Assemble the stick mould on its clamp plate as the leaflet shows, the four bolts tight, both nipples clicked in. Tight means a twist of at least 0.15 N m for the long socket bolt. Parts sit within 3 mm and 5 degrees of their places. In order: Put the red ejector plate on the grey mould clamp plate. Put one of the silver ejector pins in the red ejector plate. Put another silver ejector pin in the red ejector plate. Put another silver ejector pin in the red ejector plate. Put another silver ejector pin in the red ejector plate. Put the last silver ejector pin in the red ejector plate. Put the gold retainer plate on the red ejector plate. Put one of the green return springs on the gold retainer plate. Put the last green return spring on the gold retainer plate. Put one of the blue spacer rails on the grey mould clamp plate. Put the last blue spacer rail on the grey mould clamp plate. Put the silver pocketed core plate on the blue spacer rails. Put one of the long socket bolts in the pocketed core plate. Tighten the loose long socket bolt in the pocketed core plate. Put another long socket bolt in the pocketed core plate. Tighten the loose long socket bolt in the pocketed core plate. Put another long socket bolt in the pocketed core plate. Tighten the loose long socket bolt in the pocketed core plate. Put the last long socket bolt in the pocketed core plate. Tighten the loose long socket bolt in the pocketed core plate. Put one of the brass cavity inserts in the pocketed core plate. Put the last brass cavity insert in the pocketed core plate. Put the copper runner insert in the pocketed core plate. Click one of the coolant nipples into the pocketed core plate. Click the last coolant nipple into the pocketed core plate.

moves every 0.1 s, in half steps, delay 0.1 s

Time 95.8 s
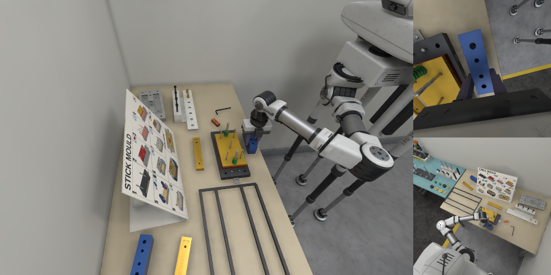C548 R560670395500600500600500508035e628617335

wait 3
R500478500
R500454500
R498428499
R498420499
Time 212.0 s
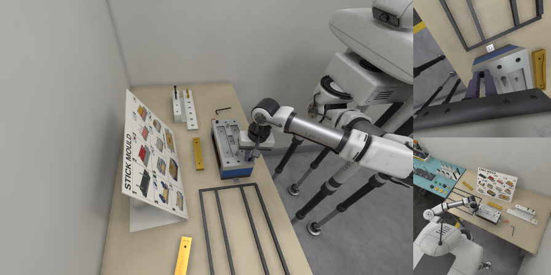C548 R550653359501600500403501523012e625593310

R494500500501630502500
R494500500501630502500
R496500501501630504500
R496500501501628504500
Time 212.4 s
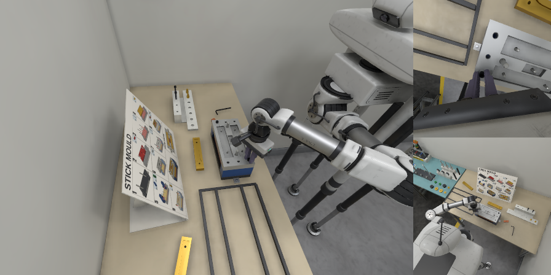C548 R550653359501600500455501589012e623602307

R496500501501628502500e486554492
R496500501499630502500e491530495
R496500501499630502500e496508499
R496500501501630502500
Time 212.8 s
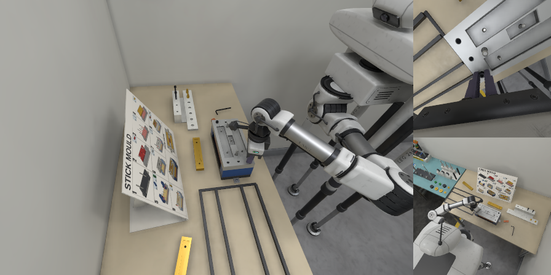C548 R550653359500600499540501592012e622608306

R496500501501628502500e501496502
R496500501501630502500
R496500501499630502500e498496501
R496502501499630502500e498496501
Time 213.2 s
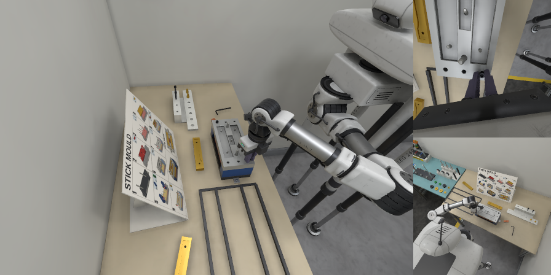C548 R550653360500600500596500528012e622609306

R496502501499628502500
R496500501499628502500e502494501
R496500501499630502500e500500500
R496500501499630502500e498504499
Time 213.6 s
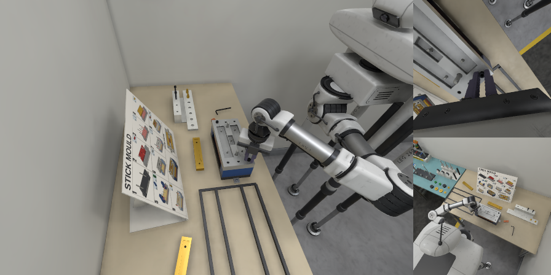C548 R550653360500600500584501445012e622607306

R498500501500630500500e501502498
R498500501500626500500
R498500501500608500500e497514497
R498500501502586501500
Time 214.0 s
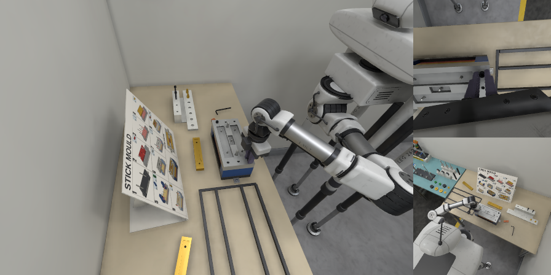C548 R550653360500600500513500401012e621610306

R499500502502564501500
R499500502499548502514
R500500500499532502509
R500500500500522500500
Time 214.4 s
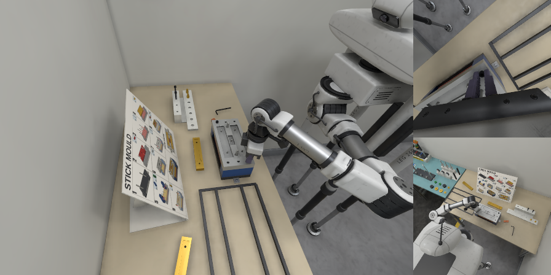C548 R550653360499600501472501404012e620613306

hold
hold
hold
hold
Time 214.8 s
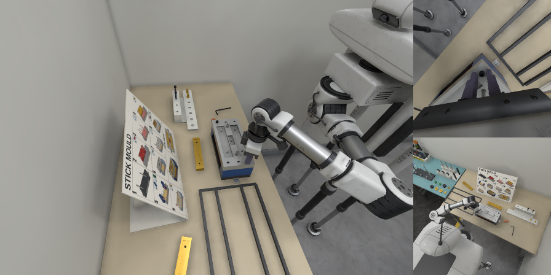C548 R550653360500600501465501406021e620613306

hold
R500486500500498500500
R495472503500492500500
R482458520500474500500
R463454544500456500512
R446460570500438500500
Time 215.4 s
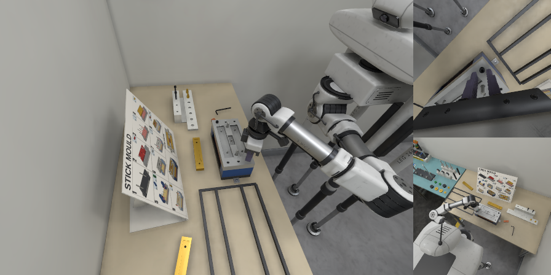C548 R548647362500600501476501403021e614606307

R433474588500430500500
R427486596500426500500
R424492598502424501500
R425496596502424501500e395438561
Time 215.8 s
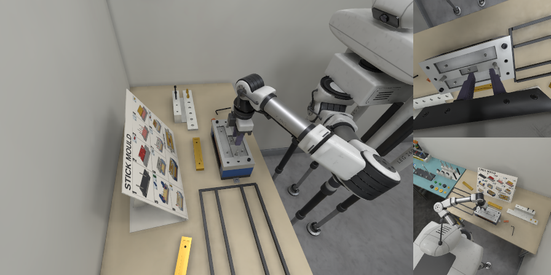C548 R534642380500600500524500403033e592593315

R425498596502424501500e395464561
R425498596500424500500e392486564
R423500595502424501500e397496570
R425500596501424502500e399506575
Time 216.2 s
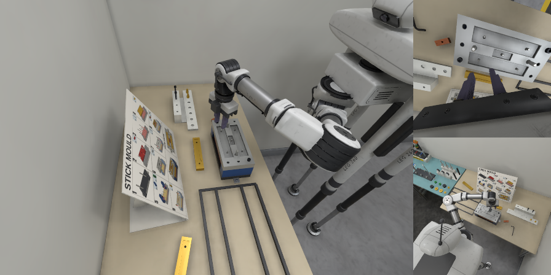C548 R519641399500600500569500428033e571587328

R426498598499424502500e406506581
R426500598500424500500e416494589
R422500599500424500500e427488594
R420500597501424502500e427510596
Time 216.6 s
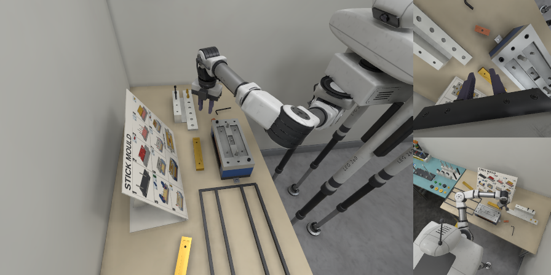C548 R504641419500600500596500473033e553586346

R423500595501424502500e430520599
R423500593500424500500
R423498595499424502500
R425498596499424502500
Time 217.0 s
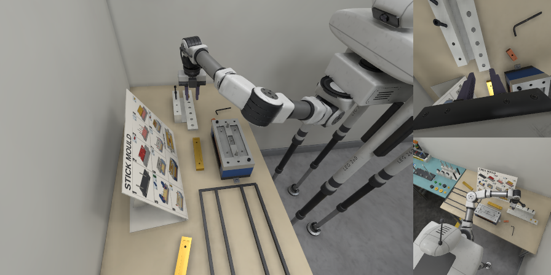C548 R489640438500600500597500525033e541589368

R428502593501426502500
R434510584501432502500
R444518572499440502500
R459530551499454502500
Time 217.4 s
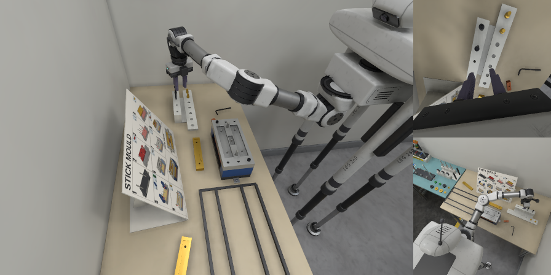C548 R475641456500600500574500567033e536591391

R473538530500468500500
R487536511500482500500
R495526503
R498514501
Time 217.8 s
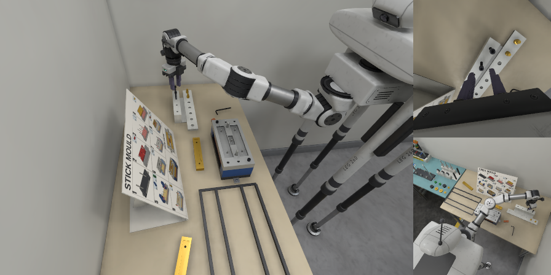C548 R471647461500600499559500581033e534595397

R498508499
hold
hold
hold
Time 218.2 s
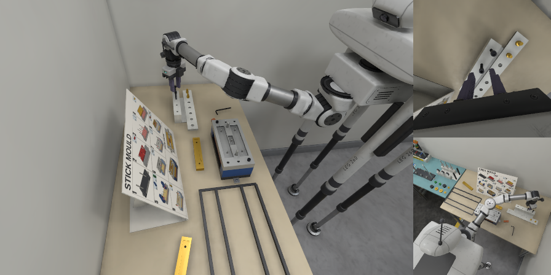C548 R471648461500600500559501581033e534595397

R501512498
R501522496
R499528496
R498520499500500500467
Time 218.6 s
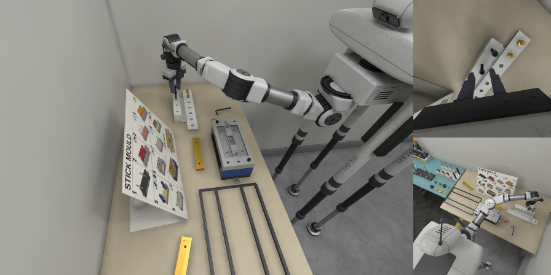C548 R471652461500600499559501581033e534597396

R498514499
hold
hold
R500500500
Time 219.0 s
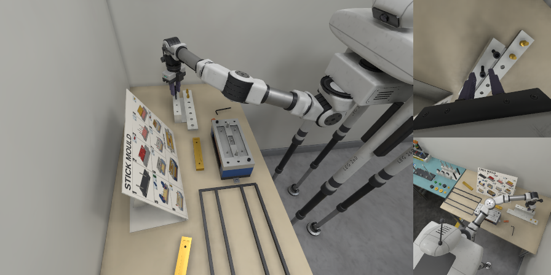C548 R470654461500600499559501581014e534598396

hold
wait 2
R499488502
R499472502
R500450500
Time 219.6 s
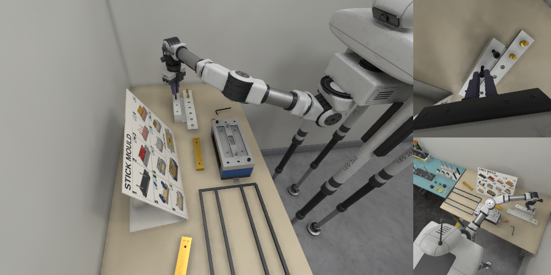C548 R470652461500600499559501581012e534597396

R501438498
R501436498
R501446498
R500466500
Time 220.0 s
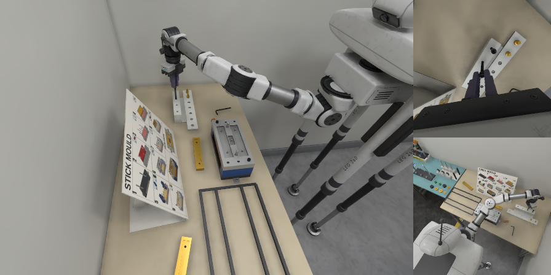C548 R470641461500600500559501581012e535592398

hold
hold
hold
R507498488500492500500
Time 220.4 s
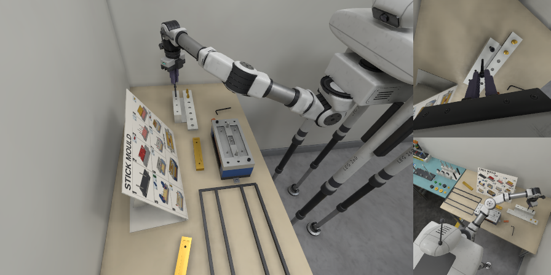C548 R470638461500600499559501581012e536591399

R516496471500480500500
R529492446500462500500
R541488424500446500500
R550486406501434498500e529474384
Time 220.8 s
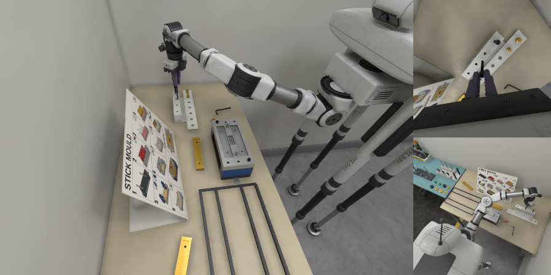C548 R476637451499600499539501592012e538587386

R554482397501428498500e534484381
R559482396501426498500e538496382
R561482396501424498500e547496386
R561480396501424498500e555490395
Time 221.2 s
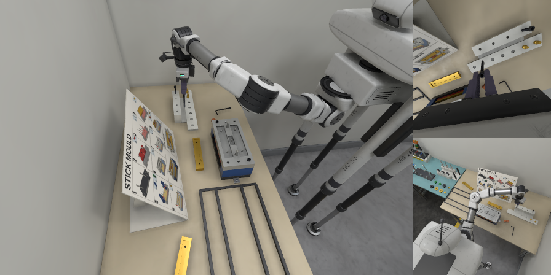C548 R487633431500600500489500599012e545585362

R560478398501424498500e558498399
R558476398501426498500e562496407
R558480398501426498500e571492413
R557480395499426498500e572502418
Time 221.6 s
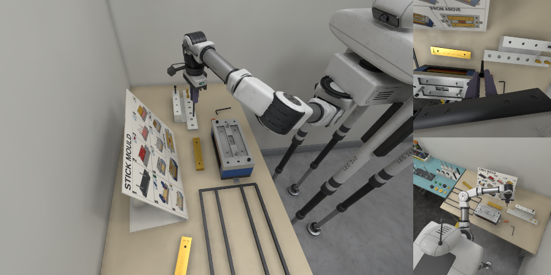C548 R499629410500600501442499581012e558583343

R559482396499424498500e577504421
R559484394501424498500e588494426
R561484394501426498500e600480436
R559482394500426500500e604478445
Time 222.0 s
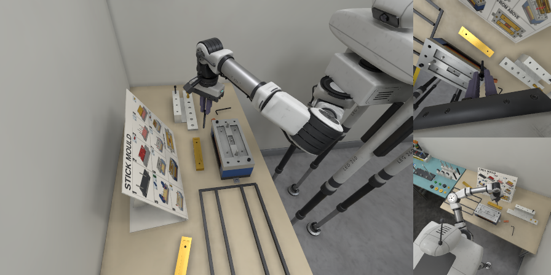C548 R511626389500600501409500542012e576582328

R558480398501426498500e596496449
R558484399501424498500e590514451
R557488401501426498500e589512460
R551496408499434498500
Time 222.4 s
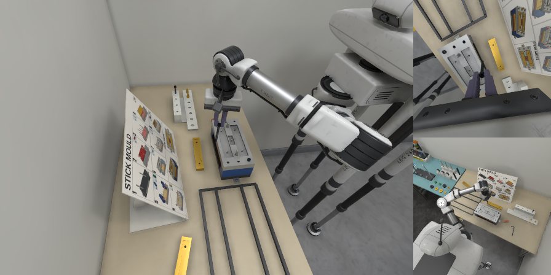C548 R523623369500600501400500491012e595583318

R542504420499444498500
R529520444500458500500
R518530465500472500500
R508530484500486500500
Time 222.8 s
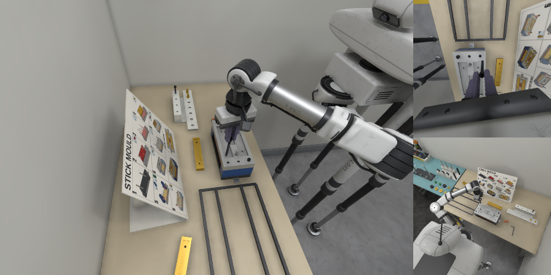C548 R529626357500600501408500461012e607583314

R503522495
R500512500
R500506500
hold
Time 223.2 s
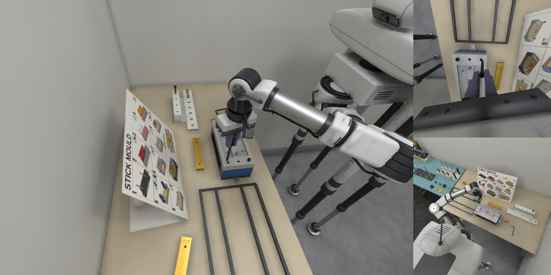C548 R530629357500600501409500459012e608584314

hold
hold
R504508499501500498500
R507516498501500496500
R505522497
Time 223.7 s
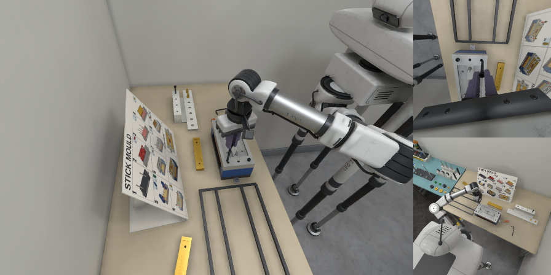C548 R530630356501600501409501459012e608584314

R501520498
R500512500
hold
hold
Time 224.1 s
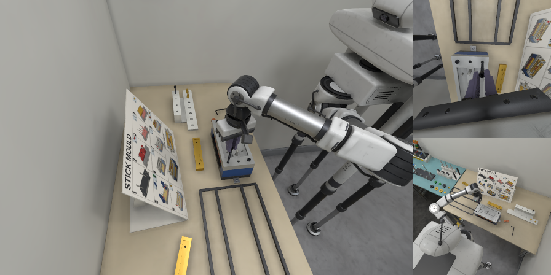C548 R531633356502600501409502459012e608585313

hold
R500512500
R500526500
R502550501
R502568499e499534487
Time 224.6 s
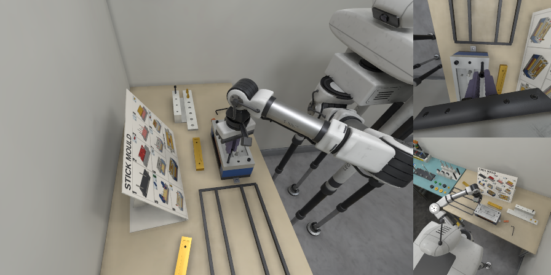C548 R531638356502600501409502459012e608587312

R502572501e497538487
R501564502
R501544502
R500528500500508500500
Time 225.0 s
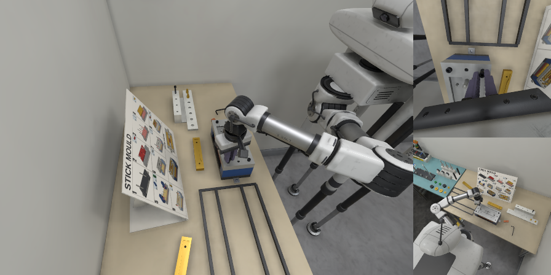C548 R531651356501600501409502459012e608593310

R500512500500550500500
R502506501498596499500
R502506499498624499500
R502506499500628500500e494542492
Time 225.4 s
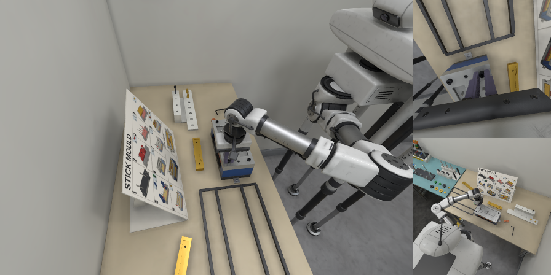C548 R531652356501600500401501511012e607597309

R502504499500630500500
R502504499500630500500
R501504498498630499500
R501504496498630499500e493538496
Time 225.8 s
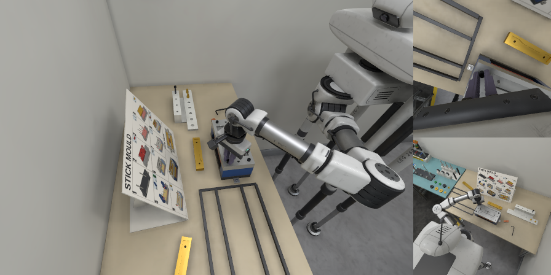C548 R530652356500600499446501584012e606604308

R501504498498630499500e499520498
R501504498500630500500e506498500
R499504498498630499500
R499504498498630499500
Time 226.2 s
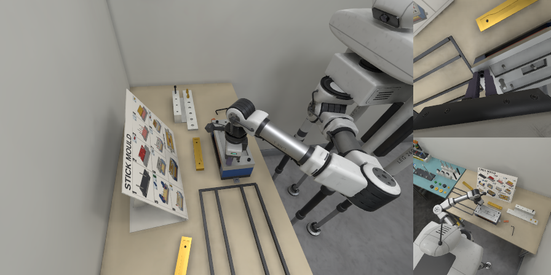C548 R530652356498600498531502595012e606606308

R499504498498630499500e501512498
R499504498500630500500e504494501
R498504499500630500500
R498504499500630500500
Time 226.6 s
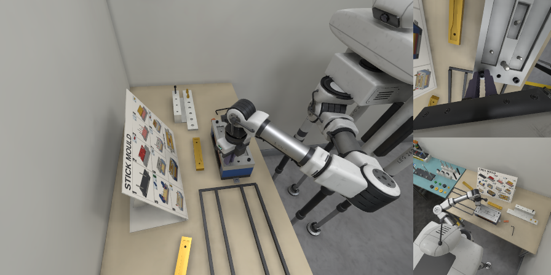C548 R530652356498600500593502536012e606607308

R498504499500630500500e498510499
R498504499499630502500e502496501
R498504499499628502500
R500504500499630502500
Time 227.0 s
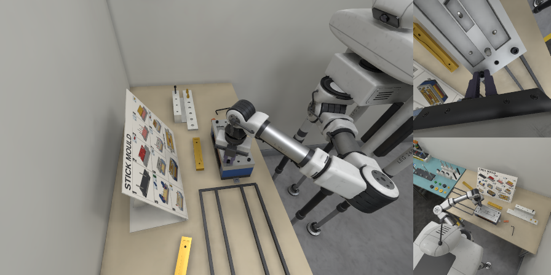C548 R530652357498600502587503451012e606609308

R500504500500630500500e502492501
R499504502500630500500
R499506502498630499500
R501506502500622500515
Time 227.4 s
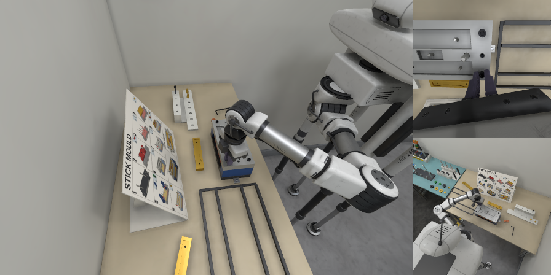C548 R530652357499600502517502401012e605610308

R502506501500586500509
R502506501500546500500
R500504500
hold
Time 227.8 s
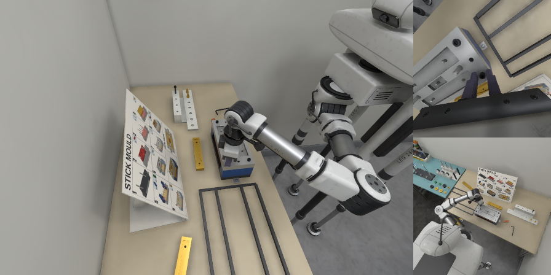C548 R531653357500600502476502403021e605613308

hold
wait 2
R500498500498452499500
R500498500498404501500
R500500500498378501500
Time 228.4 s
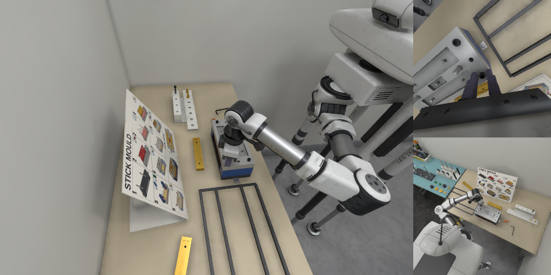C548 R530653357500600501496501400021e605610308

R500500500500376500500
R500500500501374498500
R500498500502374501500
R500498500500374500500e509462505
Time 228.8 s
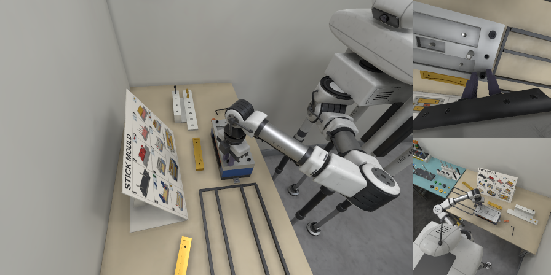C548 R530653357500600500573501432021e606604308

R501498498500374500500
R500498500502374501500
R500500500502374501500
R500498500502376501500
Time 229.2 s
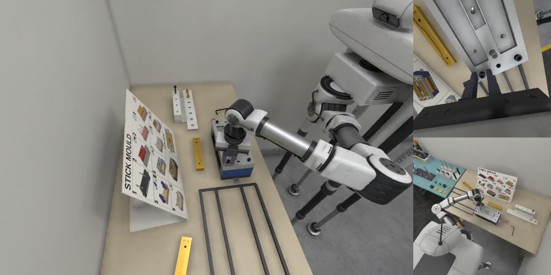C548 R530652357499600500599501512021e608596310

R501498498500376500500
R500498500500374500500
R500500500500374500500e503482505
R500500500502374501500e501494502
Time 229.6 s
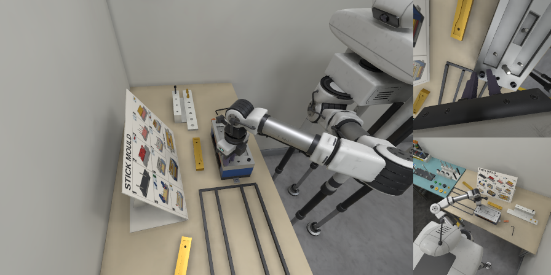C548 R530652356499600499555501583021e609589312

R500502500502374501500e501506498
R500500500501374498500e500498500
R498500499500376500500e498498501
R498500499500374500500e498502499
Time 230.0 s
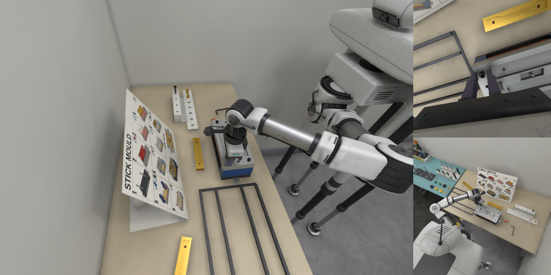C548 R530652356500600500472500596021e609589312

R500500500500374500500
R500498500502374501500e501506498
R500498500500374500500e500500500
R502500501500374500500e501512496
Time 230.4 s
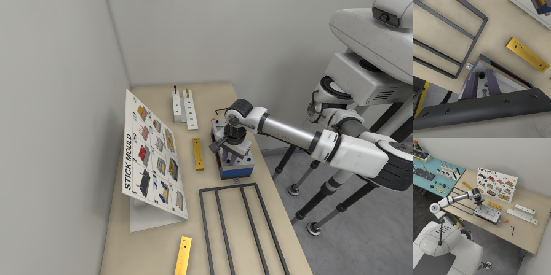C548 R530652356500600500409500541021e609590311

R502500499501382498479e500500500
R502500501502418501500
R501500498500458500500
R500502500500486500500
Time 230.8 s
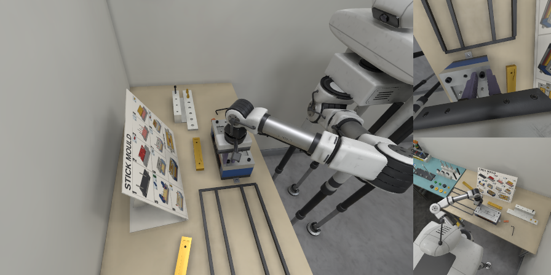C548 R531652356500600501403500474014e609589312

hold
hold
hold
hold
R500500500500548500500
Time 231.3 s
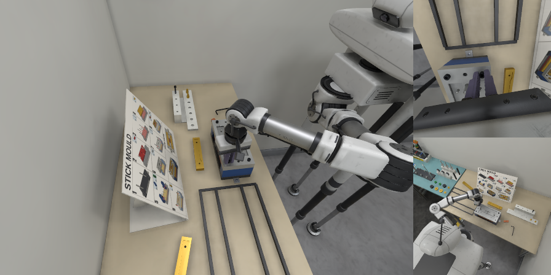C548 R531652356500600501404500471011e609589312

R500500500500596500500
R500500500500624500500e491546487
R500500500498624499500
R500500500498624499500
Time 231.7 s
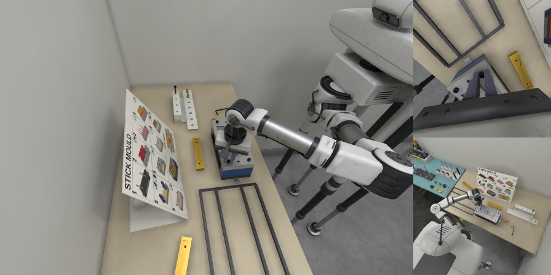C548 R530652356500600500410500543011e608596310

R500500500500626500500
R500500500500626500500
R500500500500626500500
R500500500499624502500e493536496
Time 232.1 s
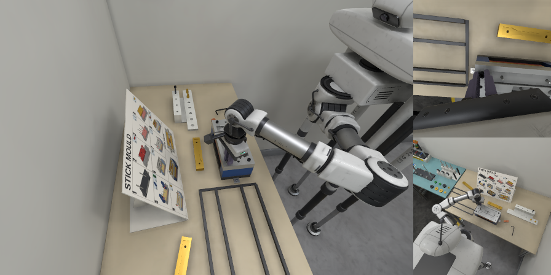C548 R530652356500600500474500597011e606603308

R500500500500624500500
R500500500500626500500
R500500500500626500500e500498500
R500500500499626502500
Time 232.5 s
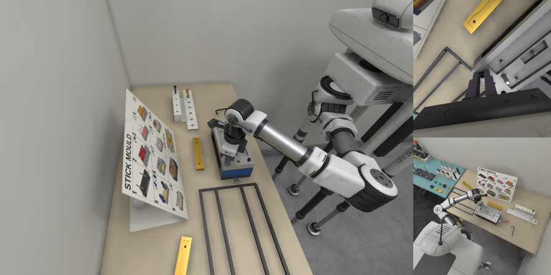C548 R530652356500600500557500582011e605607308

R500500500499626502500
R500500500500626500500e500500500
R500500500500624500500e504486501
R501500498500624500500
